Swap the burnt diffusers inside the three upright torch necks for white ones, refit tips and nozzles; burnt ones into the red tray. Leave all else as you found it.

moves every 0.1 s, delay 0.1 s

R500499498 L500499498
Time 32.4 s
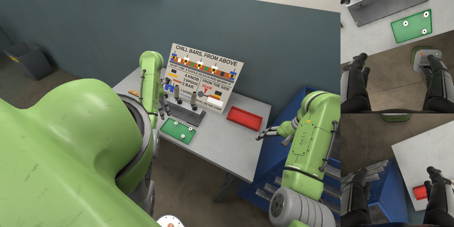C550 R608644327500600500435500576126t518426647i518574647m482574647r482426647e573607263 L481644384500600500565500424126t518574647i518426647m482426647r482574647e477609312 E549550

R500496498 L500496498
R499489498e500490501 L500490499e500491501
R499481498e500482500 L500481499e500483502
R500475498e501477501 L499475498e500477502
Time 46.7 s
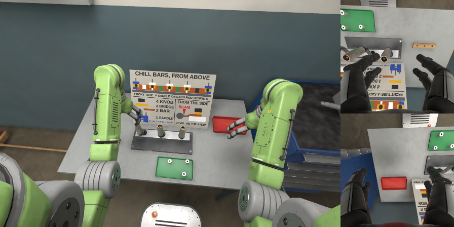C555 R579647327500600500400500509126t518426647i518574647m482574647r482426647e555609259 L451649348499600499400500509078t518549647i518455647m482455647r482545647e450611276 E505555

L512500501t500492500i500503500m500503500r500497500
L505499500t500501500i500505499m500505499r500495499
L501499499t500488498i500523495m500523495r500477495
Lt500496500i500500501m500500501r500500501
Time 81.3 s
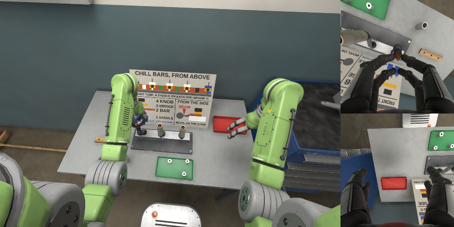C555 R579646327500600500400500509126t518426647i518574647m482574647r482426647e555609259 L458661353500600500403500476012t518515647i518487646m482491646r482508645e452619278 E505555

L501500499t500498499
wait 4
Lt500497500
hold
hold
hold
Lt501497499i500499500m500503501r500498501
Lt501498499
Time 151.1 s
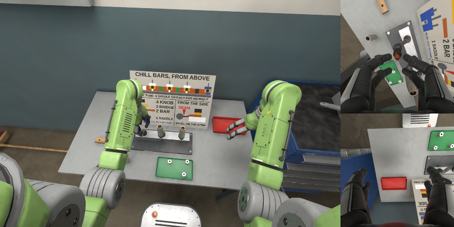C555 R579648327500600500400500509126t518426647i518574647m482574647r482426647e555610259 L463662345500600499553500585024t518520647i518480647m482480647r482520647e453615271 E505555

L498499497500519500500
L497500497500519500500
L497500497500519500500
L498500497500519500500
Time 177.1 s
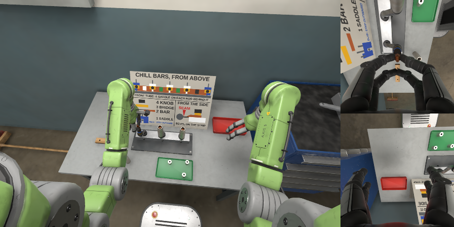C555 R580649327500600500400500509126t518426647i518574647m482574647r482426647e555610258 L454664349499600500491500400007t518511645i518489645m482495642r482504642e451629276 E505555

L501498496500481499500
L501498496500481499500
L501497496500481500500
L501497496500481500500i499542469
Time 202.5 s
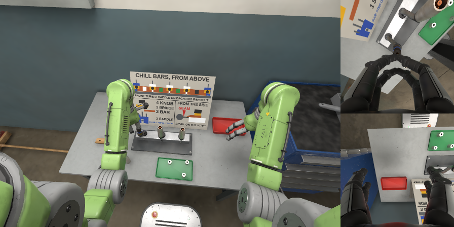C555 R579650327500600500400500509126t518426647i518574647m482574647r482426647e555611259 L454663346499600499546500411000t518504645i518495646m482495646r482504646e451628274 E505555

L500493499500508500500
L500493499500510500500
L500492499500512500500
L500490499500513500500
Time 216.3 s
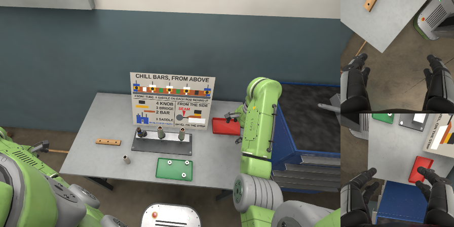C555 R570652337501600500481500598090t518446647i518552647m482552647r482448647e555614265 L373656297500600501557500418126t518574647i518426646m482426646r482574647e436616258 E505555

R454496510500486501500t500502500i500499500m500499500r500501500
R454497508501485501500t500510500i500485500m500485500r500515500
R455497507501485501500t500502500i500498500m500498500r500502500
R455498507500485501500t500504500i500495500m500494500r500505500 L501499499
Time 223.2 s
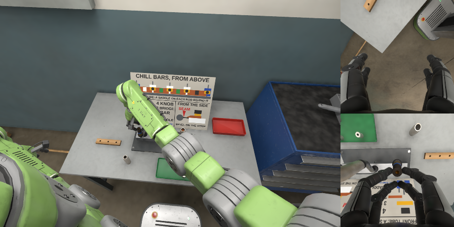C555 R459671352500600500400500508018t518483647i518518647m482507647r482494648e508608292 L374656297500600501557500418126t518574647i518426646m482426646r482574647e437616258 E505555

Rt500512495i500483493m500486492r500516491
Rt500512495i500483493m500484492r500516491
Ri500483493r500516492
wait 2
R501498499
R500497499
R501495499
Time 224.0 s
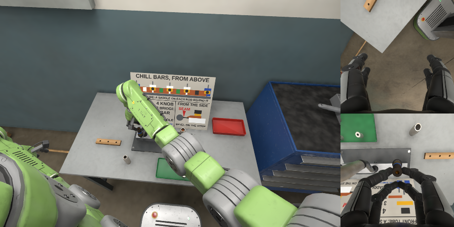C555 R459671352500600500400500508015t518485646i518516646m482507646r482496646e508608292 L374656297500600501557500418126t518574647i518426646m482426646r482574647e437616258 E505555

R501494499
R501494499
R501495498
R501495499
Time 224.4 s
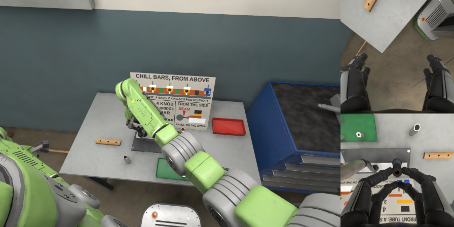C555 R459669352500600500400500508015t518485646i518516646m482507646r482496646e508607292 L374656297500600501557500418126t518574647i518426646m482426646r482574647e437616258 E505555

R501494499
R501494499
R501495498
R501495498
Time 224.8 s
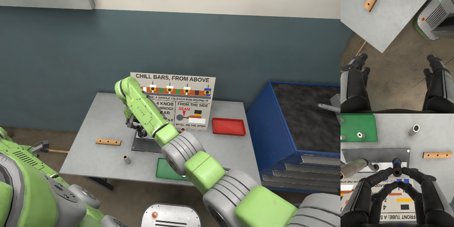C555 R459667352500600500400499508015t518485646i518516646m482507646r482496646e508607292 L374656297500600501557500418126t518574647i518426646m482426646r482574647e437616258 E505555

R501495499
R501495499
R501494499
R501494499
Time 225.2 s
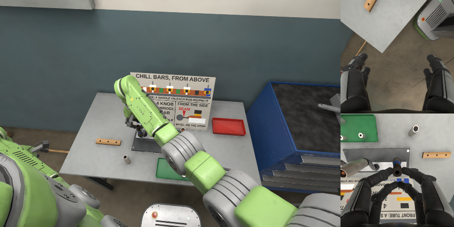C555 R459665352500600500400500508015t518485646i518516646m482507646r482496646e508606292 L374656297500600501557500418126t518574647i518426646m482426646r482574647e437616258 E505555

R502494499
R502495499
R501495499
hold
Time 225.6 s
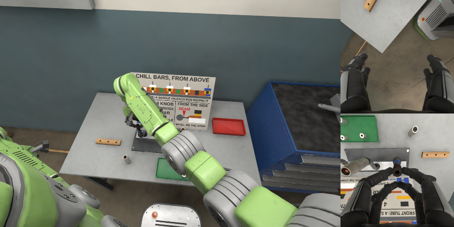C555 R459663352500600500400500508015t518485646i518516646m482507646r482496646e508606292 L374656297500600501557500418126t518574647i518426646m482426646r482574647e437616258 E505555

R501497498
R501498498
hold
hold
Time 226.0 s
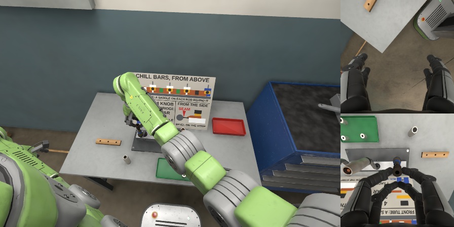C555 R459662352500600500400500508015t518485646i518516646m482507646r482496646e508605292 L374656297500600501557500418126t518574647i518426646m482426646r482574647e437616258 E505555

R501498499
R502496499
R502492498
R502489498501500500500
R503486498501500499500
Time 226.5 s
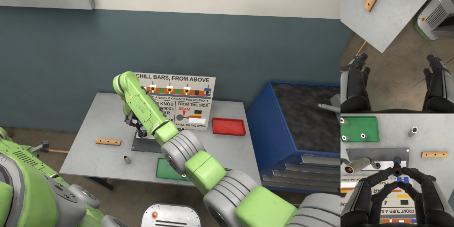C555 R460660352500600500400500508015t518485646i518516646m482507646r482496646e508605292 L374656297500600501557500418126t518574647i518426646m482426646r482574647e437616258 E505555

R506484498501500499500
R512484498
R519485497501500500500
R526490497501500499500
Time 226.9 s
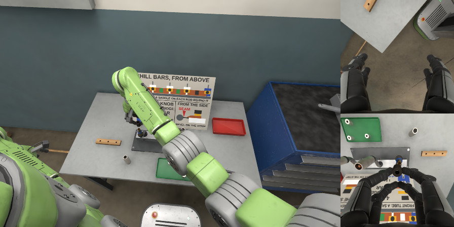C555 R462654352500600502400500508015t518485646i518516646m482507646r482496646e510604291 L374656297500600501557500418126t518574647i518426646m482426646r482574647e437616258 E505555

R532495496502500499500
R536498495502500499500
R538499494
R541499495501500498500
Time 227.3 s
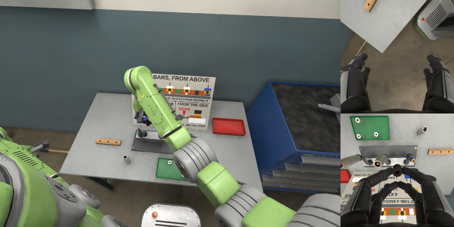C555 R475651351501600505400500508015t518485646i518516646m482507646r482496646e517608287 L374656297500600501557500418126t518574647i518426646m482426646r482574647e437616258 E505555

R544500495502500498500
R545501495502500498500
R545501495502500499500
R545500495502500499500
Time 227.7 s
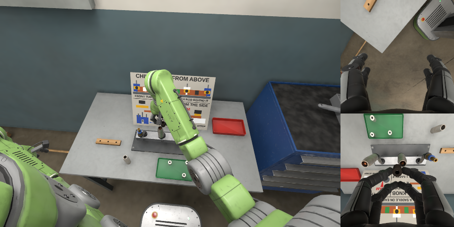C555 R493651349502600508400501508015t518485646i518516646m482507646r482496646e527613280 L373656297500600501557500418126t518574647i518426646m482426646r482574647e437616258 E505555

R545500494502500498500
R545500494502500498500e519502483 Le500501500
R545500495502500498500
R545499495502500498500
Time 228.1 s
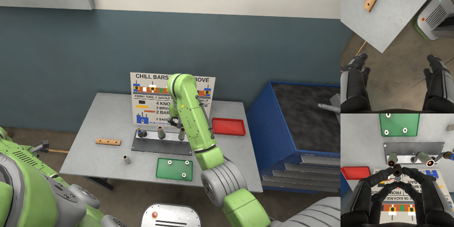C555 R512652347503599512400502508015t518485646i518516646m482507646r482496646e536616273 L373657297500600501557500418126t518574647i518426646m482426647r482574647e437616258 E505555

R545500495502500498500
R545503497502500499500
R544507500502501499500
R542513503503501498500
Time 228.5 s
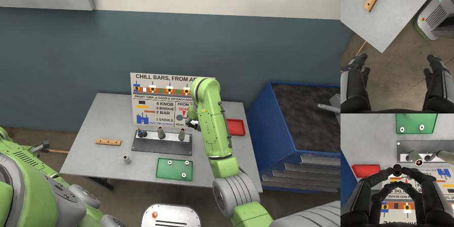C555 R531652346504599515400503508015t518485646i518516646m482507646r482496646e543618267 L373657297500600501557500418126t518574647i518426646m482426647r482574647e436617258 E505555

R540517506503500498500
R538520509502500499500
R537521511503500499500
R536521511
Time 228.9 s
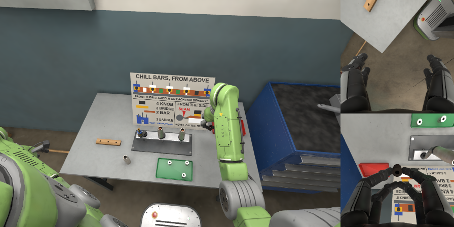C555 R549660349506598518400504509015t518485646i518516646m482507646r482496646e548623265 L373657297500600501557500418126t518574647i518426646m482426647r482574647e436617258 E505555

R536521510503500499500
R536521509503500498500
R535521509503500498500
R534522511504500499500
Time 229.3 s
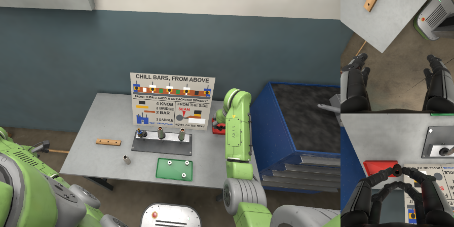C555 R565669354507597521401505509015t518485646i518516646m482507646r482496646e552626266 L373657297500600501557500418126t518574647i518426646m482426647r482574647e436617258 E505555

R532523514504500499500
R527525519503500499500
R520526525503500499500
R512526531503501498500
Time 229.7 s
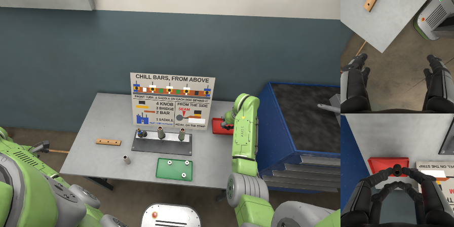C555 R578680361508596525401506509015t518485646i518516646m482507646r482496646e556628271 L373657297500600501557501418126t518574647i518426646m482426647r482574647e436617258 E505555

R506525533503501498500
R503524532504500499500
R502523529
R502522525503500499500
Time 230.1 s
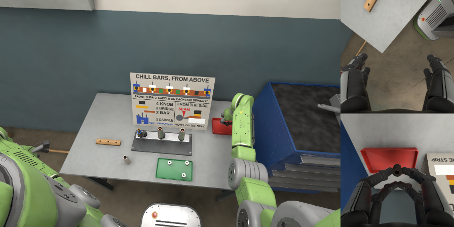C555 R582691374510595528401507510015t518485646i518516646m482507646r482496646e558627282 L373657297500600501557500418126t518574647i518426646m482426647r482574647e436617258 E505555

R502521521503500499500
R501520516503500499500
R500519512
R499518507502499500500
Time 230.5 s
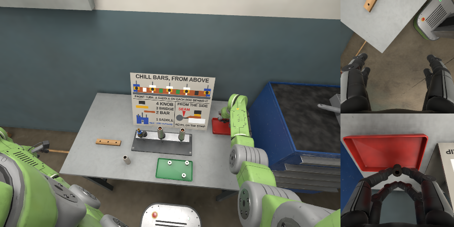C555 R584701384511594531401508510015t518485646i518516646m482507646r482496646e560623292 L373657297500600501557501418126t518574647i518426646m482426647r482574647e436617258 E505555

R499516504502499500500
R499514501502500500500
R499510500
R499506499
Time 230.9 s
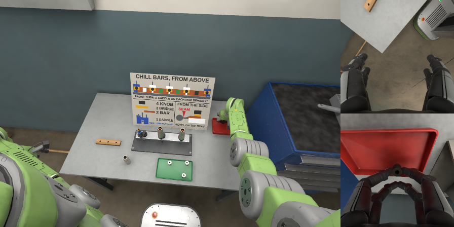C555 R584709387511594533401508510015t518485646i518516646m482507646r482496646e561621296 L373657297500600501557500418126t518574647i518426646m482426647r482574647e436617258 E505555

R500503499
R500501499
R500500499
hold
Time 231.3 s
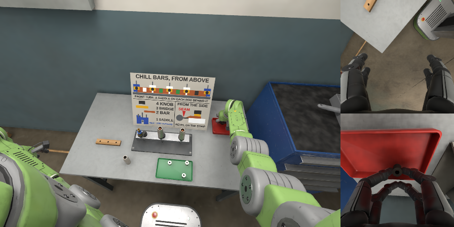C555 R584711387511594534401508510015t518485646i518516646m482507646r482496646e561620297 L373657297500600501557500418126t518574647i518426646m482426647r482574647e436617258 E505555

hold
R500499499
R500500499
R500501499
R500502498
R500502498
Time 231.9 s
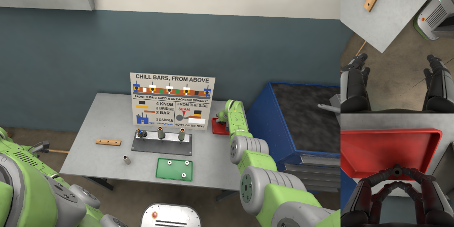C555 R583712387511594534401508510015t518485646i518516646m482507646r482496646e561620298 L373657297500600501557500418126t518574647i518426646m482426647r482574647e436617258 E505555

R500502499
R500501499
R500501499
R500501499
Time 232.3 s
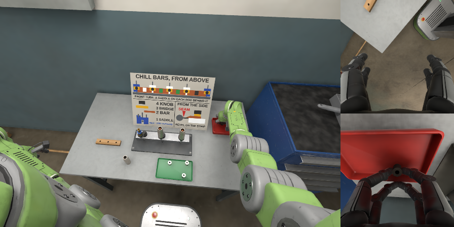C555 R583713387511594534401508510015t518485646i518516646m482507646r482496646e562620299 L373657297500600501557500418126t518574647i518426646m482426647r482574647e436617258 E505555

R501502498
R500499498
hold
hold
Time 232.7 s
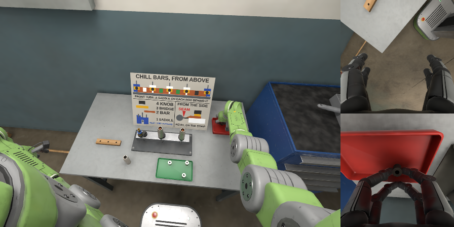C555 R583713387511594534401508510014t518485646i518516646m482507646r482496646e562620299 L373657297500600501557500418126t518574647i518426646m482426647r482574647e436617258 E505555

hold
R501499499
hold
Rt500506498i500492498m500492497r500508497
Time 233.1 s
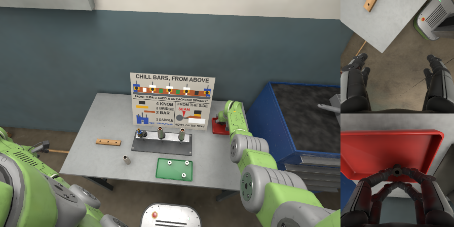C555 R583713387511594534401508510014t518485646i518516646m482507646r482496646e562620299 L373657297500600501557500418126t518574647i518426646m482426647r482574647e436617258 E505555

Rt500501500i500499500m500499500r500501500
Rt500499500i500501500m500501500r500499500
Rt500498500i500501500m500502500r500499500
Rt500498499i500502499m500503499r500499499
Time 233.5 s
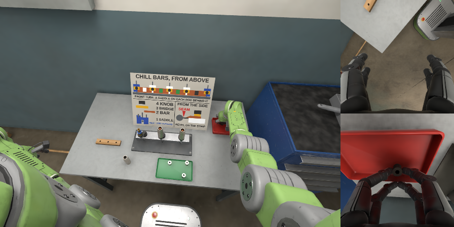C555 R583713387511594534401508510018t518483647i518518647m482508646r482494647e562620299 L373657297500600501557500418126t518574647i518426646m482426647r482574647e436617258 E505555

Rt500497499i500502499m500503500r500498499
Rt500492500i500508500m500515501r500487500
Rm500519501r500483501
Rt500497501i500504501m500519501
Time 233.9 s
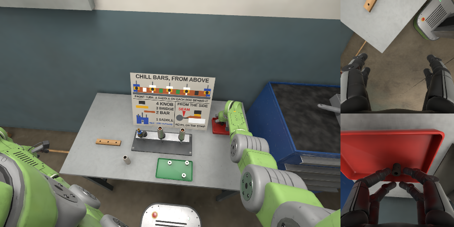C555 R583713387511594534401508510029t518477646i518522646m482514645r482487646e562619299 L373657297500600501557500418126t518574647i518426646m482426647r482574647e436617258 E505555

Rm500516500
Rt500501500i500499500m500512501
Rm500508501
Rm500505502
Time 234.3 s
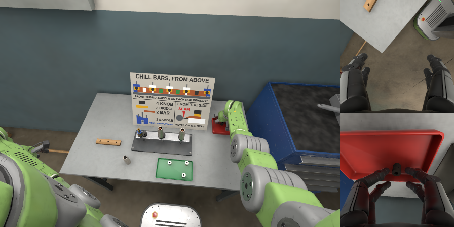C555 R584713387511593534401508510032t518476647i518524647m482529645r482476647e562620299 L373657297500600501557501418126t518574647i518426646m482426647r482574647e436617258 E505555

Rm500503502
Rm500502502
Rm500501502
Rm500500502
R500500498m500500502
R500499498m500499502
R500496497m500499501
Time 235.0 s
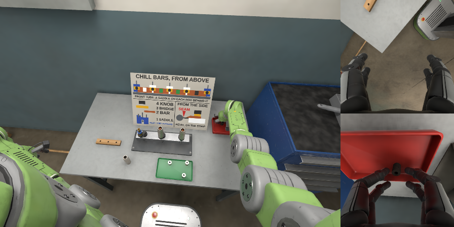C555 R583712387511593534401508510032t518476647i518524647m482528647r482476647e562620299 L373657297500600501557500418126t518574647i518426646m482426647r482574647e436617258 E505555

R499491495m500498500
R499485493499500500500m500497499
R498482490
R497480486498500500500m500498499
